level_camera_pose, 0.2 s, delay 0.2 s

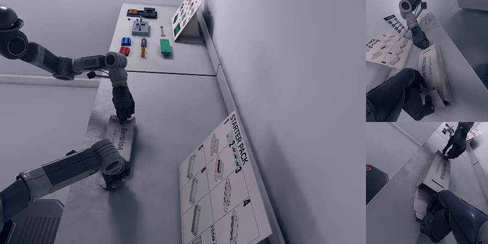R -155 783 638, -1 99 -14, 7 14 99, 6, tips 17 32 106, 18 63 108, 7 44 74, -10 40 66, -21 39 60. L -177 750 937, 3 100 -7, -35 7 93, 11, tips 17 -29 106, 18 -66 108, 6 -43 74, -10 -41 66, -22 -39 60. Base. Camera 1634, 6 61 79, 99 -10 0
R461696410499599486507514599006t500500500i500500500m500500500r500500500l500500500 L456687484503600493465507593011t500500500i500500500m500500500r500500500l500500500 B500500500

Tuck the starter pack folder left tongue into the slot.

R461698409499599484506516599009i498505504m499500500l500501499 L456688484503600493465507593014t500503502i500501500m500500499r500500499
